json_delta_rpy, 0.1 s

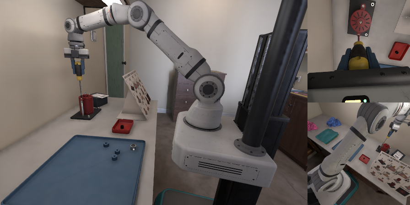R 731 -78 1053, 0 1 -100, -91 -41 0, 31. Base. Camera 156 613 1164, 19 -93 -31, -97 -22 6

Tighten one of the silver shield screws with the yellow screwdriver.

{"arm": {"position": {"x": 0.3, "y": -0.1, "z": 0.3}, "rotation": {"roll": 0.1, "pitch": 0.1, "yaw": 9.0}, "grip": 0.20}}
